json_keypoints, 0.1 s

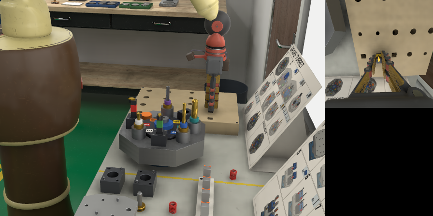R 620 -251 27, 0 0 -100, 39 92 0, 16. Base. Camera 119 -1421 572, 25 88 -41, 96 -26 2
{"arm": {"points": [620.3, -251.8, 147.5, 613.5, -267.7, 27.4, 627.4, -235.0, 27.5]}, "base": [0.0, 0.0, 0.000]}

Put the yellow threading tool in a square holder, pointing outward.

{"arm": {"points": [620.4, -251.3, 155.3, 615.2, -263.5, 35.2, 625.9, -238.3, 35.3]}}
